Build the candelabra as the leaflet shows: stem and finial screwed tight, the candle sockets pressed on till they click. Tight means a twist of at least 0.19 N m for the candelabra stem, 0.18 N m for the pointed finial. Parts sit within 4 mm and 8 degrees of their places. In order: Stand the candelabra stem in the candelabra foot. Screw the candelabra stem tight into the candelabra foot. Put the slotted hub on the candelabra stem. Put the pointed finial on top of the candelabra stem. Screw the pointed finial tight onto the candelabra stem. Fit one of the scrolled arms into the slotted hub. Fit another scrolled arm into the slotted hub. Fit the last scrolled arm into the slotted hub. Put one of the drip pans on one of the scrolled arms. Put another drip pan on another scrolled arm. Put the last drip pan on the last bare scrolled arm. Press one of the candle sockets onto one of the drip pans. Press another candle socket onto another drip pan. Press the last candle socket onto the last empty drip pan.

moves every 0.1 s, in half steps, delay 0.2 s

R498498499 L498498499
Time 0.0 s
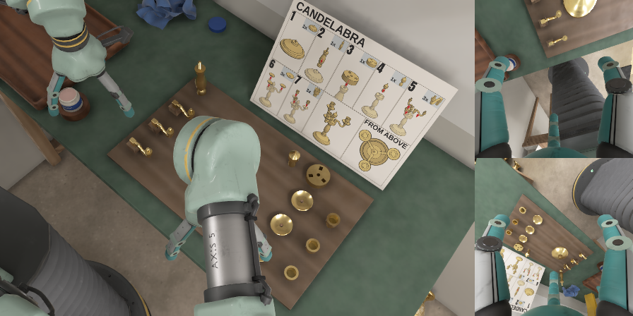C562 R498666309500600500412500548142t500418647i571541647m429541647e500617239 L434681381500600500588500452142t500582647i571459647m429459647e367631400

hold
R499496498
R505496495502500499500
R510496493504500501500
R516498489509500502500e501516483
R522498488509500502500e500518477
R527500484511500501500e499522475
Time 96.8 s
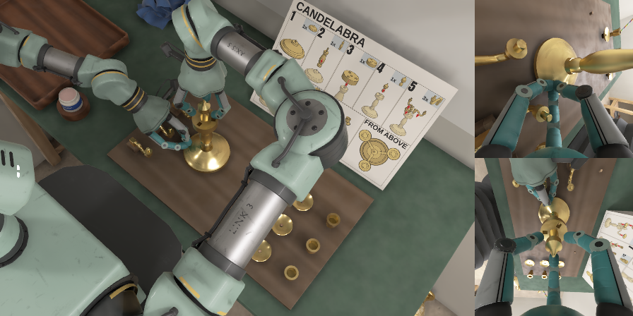C562 R487698387500600499581500559038t500473647i523513647m477514646e528630331 L473742391568569476565428476000t500505646i505496646m495496646e366683413

R501498496501364502500
R499496496501370502500
R499496496500408500500
hold
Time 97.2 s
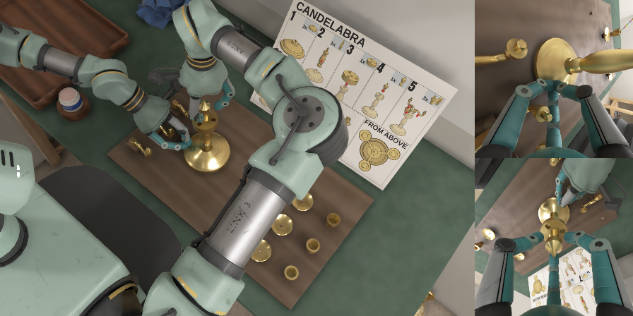C562 R487698387500600499505501600038t500473647i523513647m477514646e528628330 L474742391568569476565428476000t500505646i505496646m495496646e366683413

R501498498500484500500
hold
hold
hold
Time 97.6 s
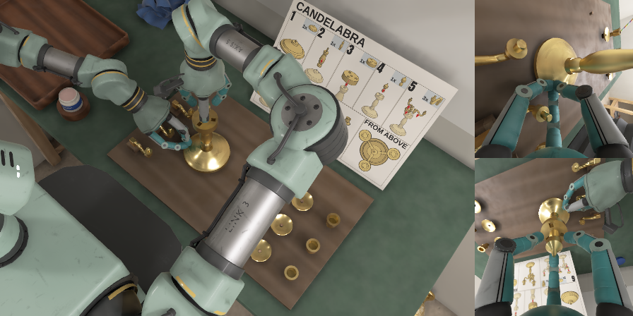C562 R487698387500600499492501600038t500473647i523513647m477514646e527628330 L473742391568569476565428476000t500505646i505496646m495496646e366683413

Rt500509500i493496500m506496500
Rt500512500i489494500m510494500
Rt500512500i489494500m510494500
Rt500501500i499499500m504498500
Rt500504498i495497497m502499499
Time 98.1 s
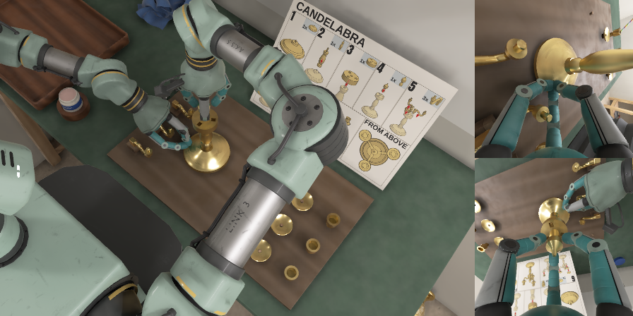C562 R487698387500600499492501600024t500481647i518511648m483510647e527628330 L473742391568569476565428476000t500505646i505496646m495496646e366683413

Rt500508496i490494495m507496496
Rt500512495i486491493m511493494
Ri485491492m512493493
R499496496502524499500t500512495
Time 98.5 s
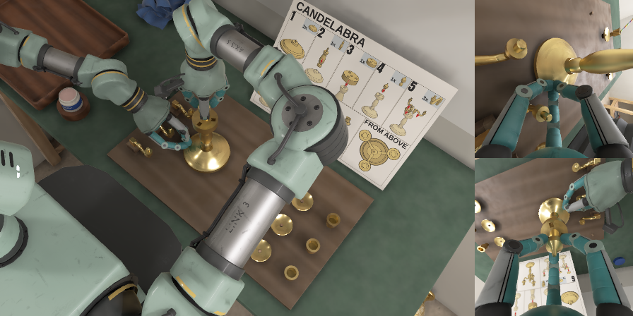C562 R487698387500600499492501600022t500481647i517510647m484509646e527628330 L473742391568569476565428476000t500505646i505496646m495496646e366683413

R499496498502570499500t500508496i489493494m507496496e503514503
R499496498502612499500i490493495
R499498498500634500500
R499498498500642500500t500510496i489493495m508495496
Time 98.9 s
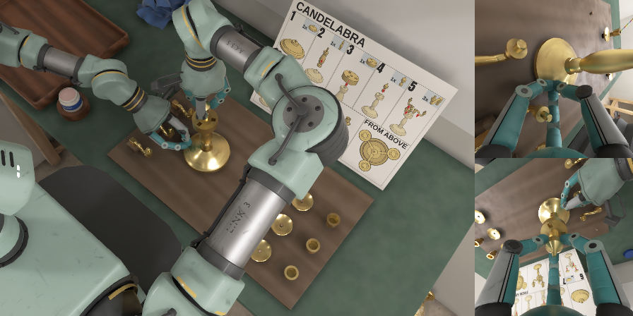C562 R487698387500600500524500597022t500481647i517510647m484509646e528629331 L474742390568569476565428476000t500505646i505496646m495496646e366683413

R501498498500644500500t500511496i488493494m510494496
R501498498500644500500t500512495i487492493m511494495
R501496498500644500500i486491493
R501496498500644500500m511494494e504520505
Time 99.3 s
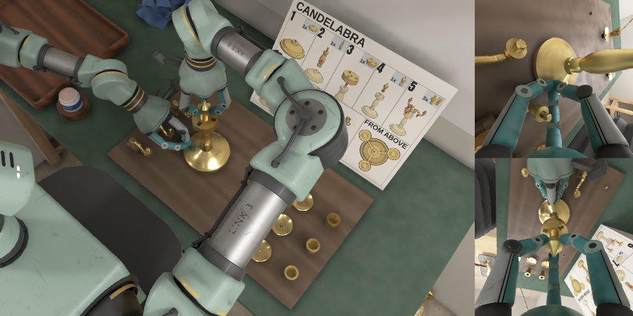C562 R487698387499600500589501546022t500481647i517510647m484509646e529631331 L473742390568569476565428476000t500505646i505496646m495496646e366683413

R501496498500644500500
R501496498500644500500
R501496498501642498500
R501496498499642498500
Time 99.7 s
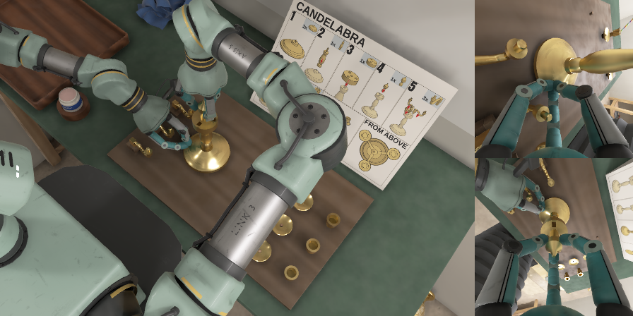C562 R487698387499600500589501454021t500481647i516510647m484509646e530634331 L473742391568569476565428476000t500505646i505496646m495496646e366683413

R501496498499644498500e502526506
R501498498500644500500
R503498497502644499500
R503496495500644500500
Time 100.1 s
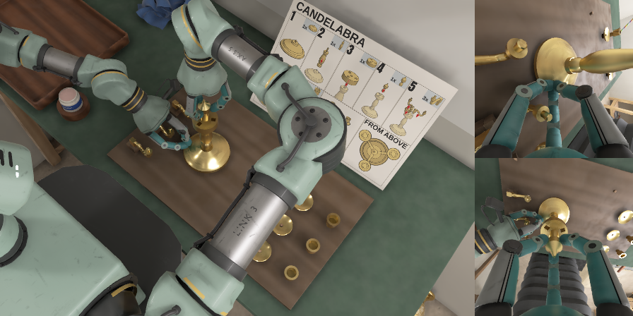C562 R487698387500600500534500406021t500481647i516510647m484509646e530638332 L473742391568569476565428476000t500505646i505496646m495496646e366683413

R501496496500644500500
R501496496500644500500i488490493m513493494
R501496496500644500500
R501496498500642500500
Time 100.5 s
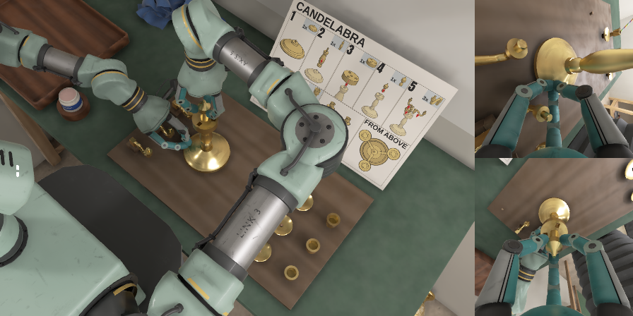C562 R487698387500600500452500412021t500482647i516510647m484509646e531642332 L473742391568569476565428476000t500505646i505496646m495496646e366683413

R501496498500642500500e496534509
R501496496500644500500
R501496496500644500500
R499496496500644500500
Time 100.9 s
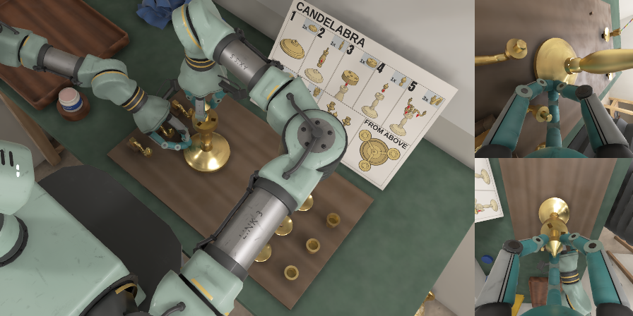C562 R487698388500600500402500478021t500482647i517510647m484510646e531647333 L473742391568569476565428476000t500505646i505496646m495496646e366683413

R499496496500644500500m511491494
R499496496500644500500
R501496498500642500500
R501496498500618500500
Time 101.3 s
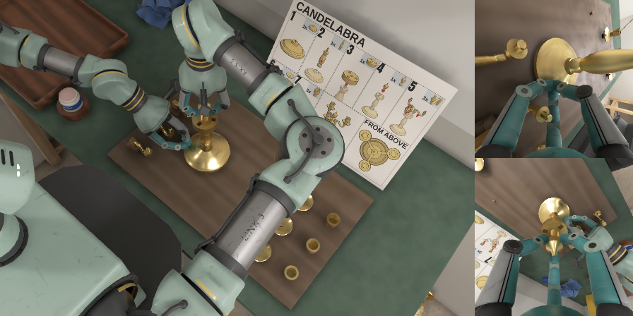C562 R487698387500600500420500560021t500482647i517509647m484510646e531652334 L474742391568569476565428476000t500505646i505496646m495496646e366683413

R499496498500572500500
R499496498500532500500
hold
hold
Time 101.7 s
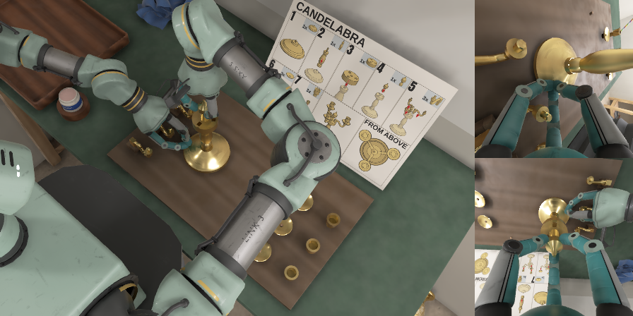C562 R487699387500600500460500592021t500481647i517509647m484509646e530655334 L474742390568569476565428476000t500505646i505496646m495496646e366683413

Ri486492493m510492494
Rt500509496i489494495m508494496
R501496496500496500500t500503499i496498499m503498499
R501496496500490500500t500499500i501500500m499500500
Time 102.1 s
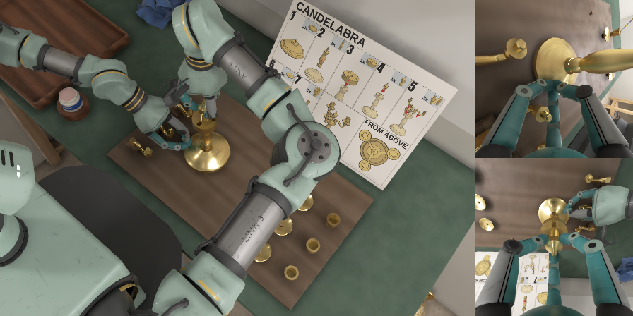C562 R487699387500600499461501592022t500481647i517509647m484509646e530655334 L474742391568569476565428476000t500505646i505496646m495496646e366683413

R501496498500472500500t500498500i502501500m498501500
R499496498500452500500t500497500i503501500m497502500e498496501
R501498496500418500500t500496500i504502500m497502500
R500498494500390500500t500494499i505503499m495503500
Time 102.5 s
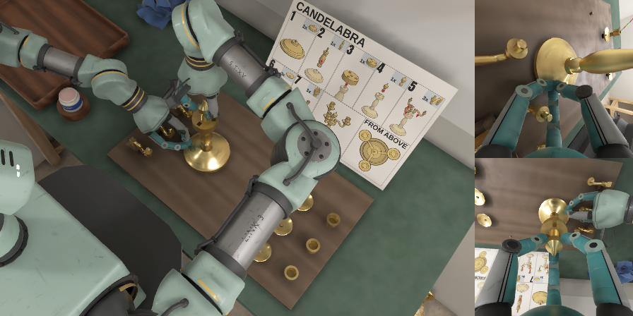C562 R487698388500600499444501583028t500478647i520511648m482511647e530654334 L473742391568569476565428476000t500505646i505496646m495496646e366683413

R501498496500372500500
R499498496500366500500i502502499m497502500
R498498494500362500500
R500498494501362502500
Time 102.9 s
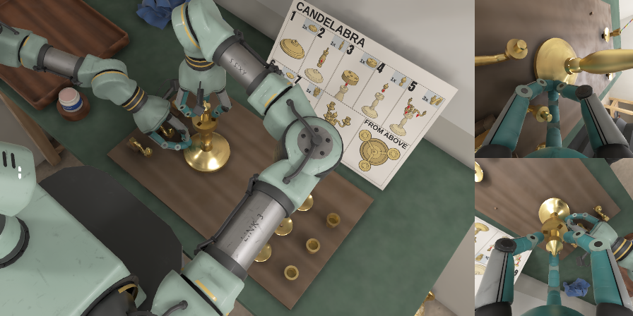C562 R487698387501600499406501533037t500473646i524513647m478513647e531650334 L474742391568569476565428476000t500505646i505496646m495496646e366683413

R500498494501362502500
R501498496500362500500
R499496496500362500500t500501500e498478499
R501496496500362500500
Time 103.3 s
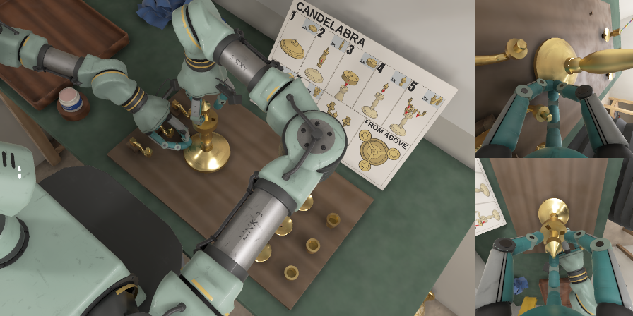C562 R487699387500600500412500453038t500472646i524514647m477514647e531644332 L473742391568569476565428476000t500505646i505496646m495496646e366683413

R499496496500362500500
R501498496500362500500
R501498496500362500500
R501498496501362502500
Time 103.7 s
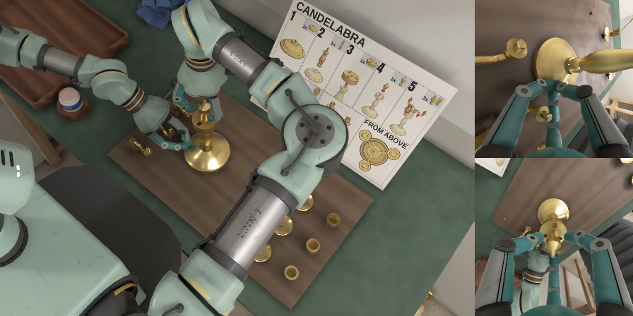C562 R487698387501600500474500403038t500473646i524514647m477514647e531640332 L473742390568569476565428476000t500505646i505496646m495496646e366683413

R501498498501362502500
R501496498501362502500
R501496498500362500500
R501496498502362499500e494490502
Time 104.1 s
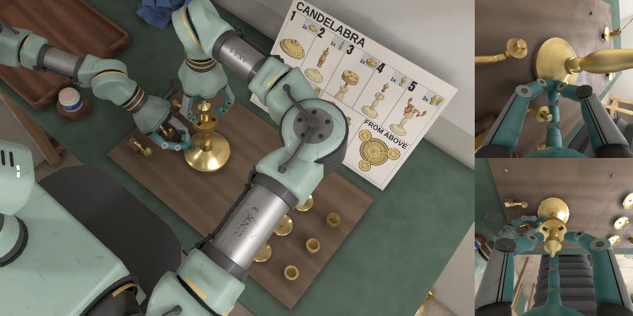C562 R487699387500600500553500415038t500473646i524514647m477514647e530636331 L473742391568569476565428476000t500505646i505496646m495496646e366683413

R499498498502362499500
R499498498500364500500
R501498498500362500500
R501498498500362500500
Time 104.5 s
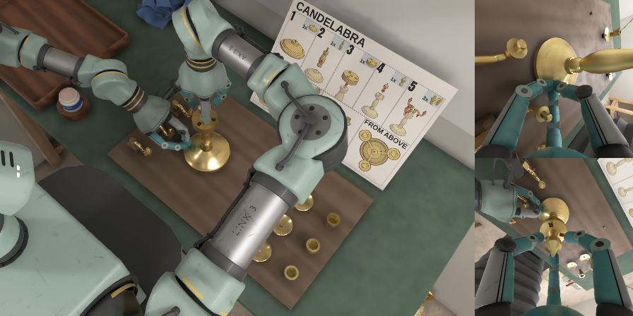C562 R487699387500600500598500481038t500473646i524514647m477514647e529633331 L473742391568569476565428476000t500505646i505496646m495496646e366683413

R499498496500362500500
R499498496500362500500
R499496496500362500500
R501498496500362500500
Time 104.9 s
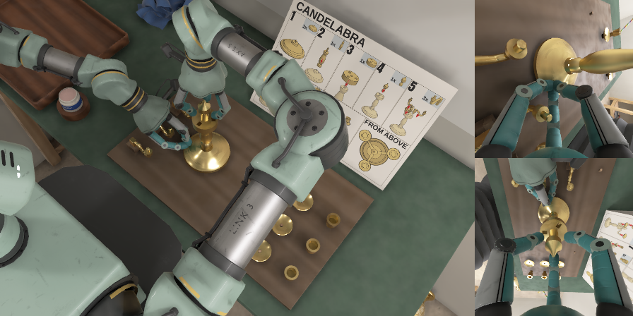C562 R487699387500600500574500567038t500473646i524514647m477514647e528630331 L473742391568569476565428476000t500505646i505496646m495496646e366683413

R501498496500362500500
R501498496500370500500
R501498496500408500500
R499498496500452500500
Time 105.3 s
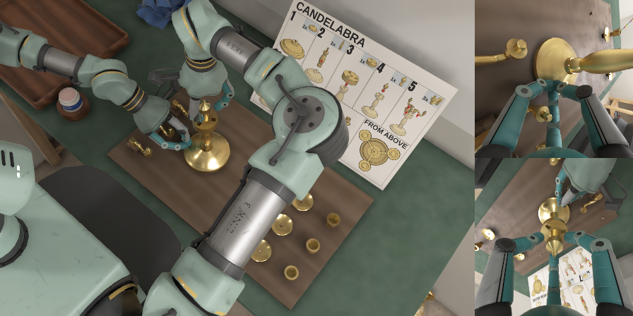C562 R487699387500600500505500600038t500473646i524514647m477514647e528628330 L473742391568569476565428476000t500505646i505496646m495496646e366683413

hold
hold
hold
Rt500504500i497498500m504497500
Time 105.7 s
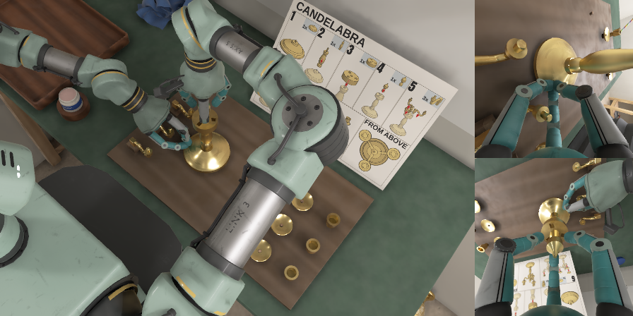C562 R487699387500600500492500600038t500473646i524514647m477514647e527628330 L473742391568569476565428476000t500505646i505496646m495496646e366683413

Rt500511500i490494500m511494500
Rt500511500i490494500m511494500
Rt500505500i491495500m505497500
Rt500501499i497498498m504498498
Rt500505497i492496495m509495495
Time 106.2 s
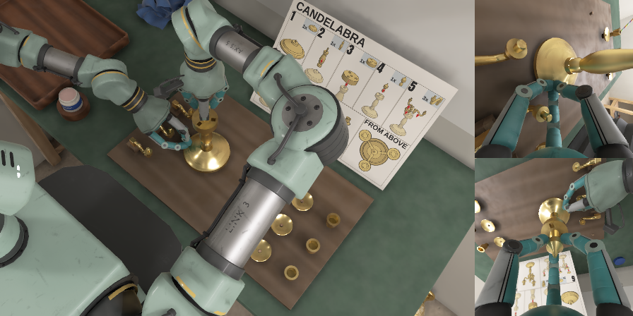C562 R487699387500600500492500600023t500481647i518510648m483510648e527628330 L473742391568569476565428476000t500505646i505496646m495496646e366683413

Rt500509496i488494493m513492493
Rt500507497i490495495m511494494
R501496496500506500500
R501496496500546500500e503514503
R499496498500592500500t500507497i490494495
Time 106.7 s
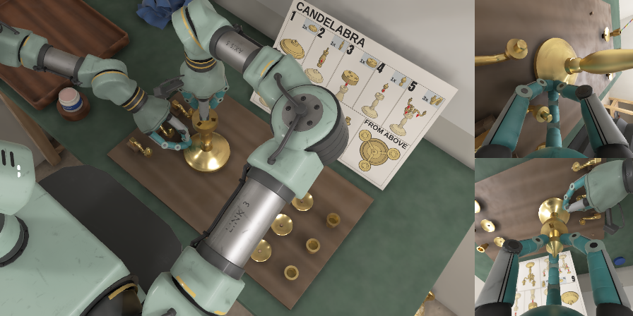C562 R487699387500600500492500600022t500482646i518510647m484509647e527628330 L473742391568569476565428476000t500505646i505496646m495496646e366683413

R499496498500626500500i489494495m511493495
R501496498500640500500
R501496496502642499500t500508496i487494494m512492494
R501496496502644499500t500510496i486494494m513492493
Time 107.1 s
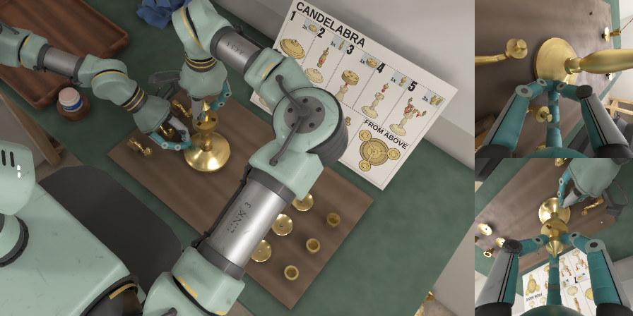C562 R487699387500600499553501585022t500482646i518509647m484509647e528630331 L473742391568569476565428476000t500505646i505496646m495496646e366683413

R501496496500644500500
R501496498500644500500i486494493
R501496498500644500500m512492493
R501496498502644499500e505524505
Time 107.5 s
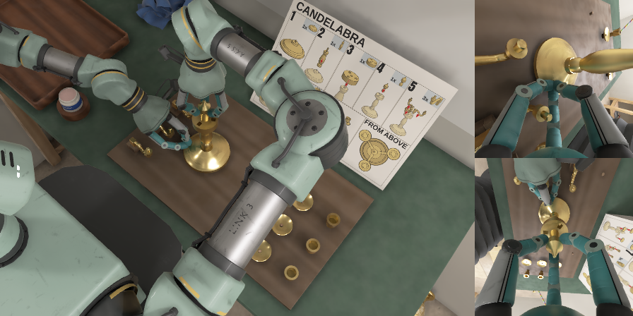C562 R487699387500600500596500527022t500482647i518509647m485509647e529632331 L473742391568569476565428476000t500505646i505496646m495496646e366683413

R501498498502644499500
R503498495500644500500
R503496495500644500500
R503496495500644500500
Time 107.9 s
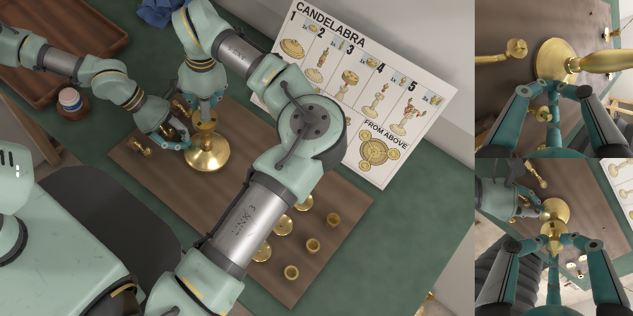C562 R486699387500600500583501445021t500481647i517509646m484508647e530636331 L473742391568569476565428476000t500505646i505496646m495496646e366683413

R503496495499644498500
R503496495500644500500
R503496495500644500500i488495494m514494493
R503496495500642500500e502530506
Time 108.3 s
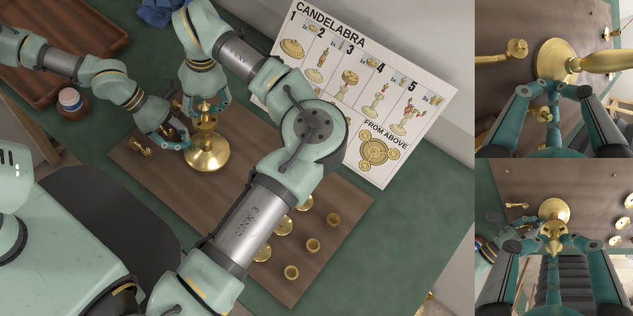C562 R487699387500600500503500400022t500481647i517509646m483508647e531638332 L473742391568569476565428476000t500505646i505496646m495496646e366683413

R501496496500642500500
R501496496498644501500
R500496494498644501500
R500496494498644501500t500510495i488493494
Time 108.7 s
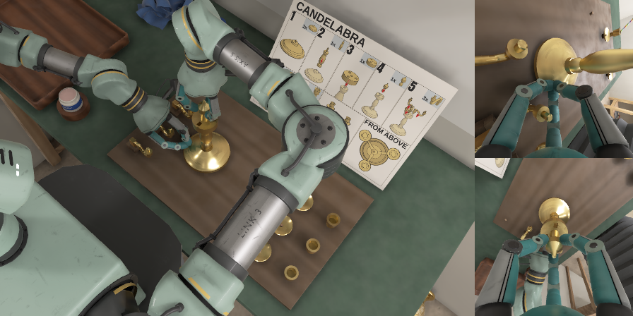C562 R487699388500600501427500432022t500482647i517510646m484509647e531643332 L473742391568569476565428476000t500505646i505496646m495496646e366683413

R500496494499644498500
R500496494499644498500e496536507
R500496494500644500500
R500496494500642500500
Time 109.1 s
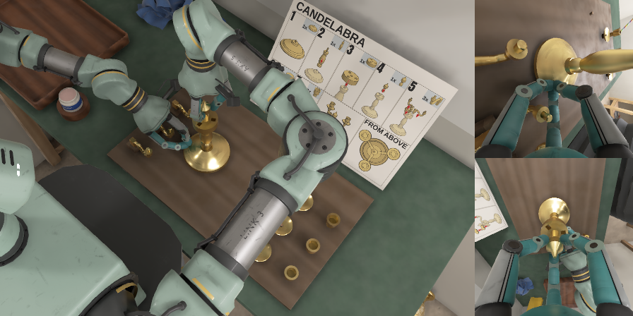C562 R487699387501600500401501510021t500483646i517510647m484510647e531648333 L474742391568569476565428476000t500505646i505496646m495496646e366683413

R499496496500642500500
R499496496500636500500
R499496496500596500500
R501496496500550500500
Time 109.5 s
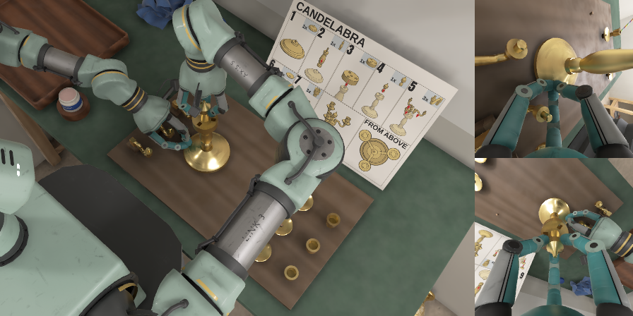C562 R487699387500600500441500581021t500482646i518510647m484510647e531654334 L474742391568569476565428476000t500505646i505496646m495496646e366683413

hold
R499496496500504500500
hold
hold
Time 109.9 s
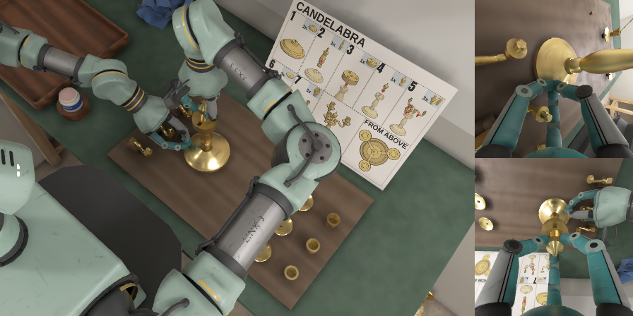C562 R487699387500600500461501592021t500482646i518510647m484510647e530656334 L473742391568569476565428476000t500505646i505496646m495496646e366683413

Rt500509496m513491493
hold
hold
hold
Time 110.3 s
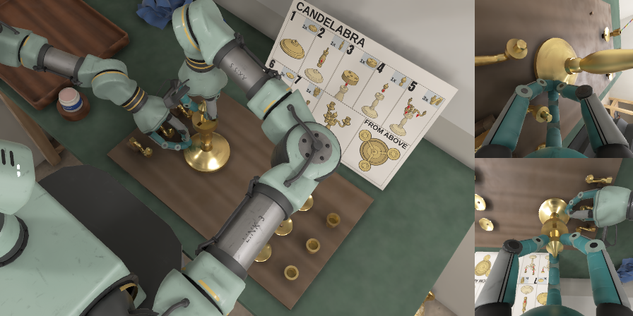C562 R487699387500600499461501592021t500482646i517510647m484509647e530656334 L474742391568569476565428476000t500505646i505496646m495496646e366683413

R499494496
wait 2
R499496496500496500500t500505498i494496497m507496497
R499494496500490500500t500501500i499500500m501500500
R499494496500474500500t500499500i501501500m499501500
R499494496500452500500t500497500i503501500m498501500
R501496496501420502500t500496499i504501499m498502499
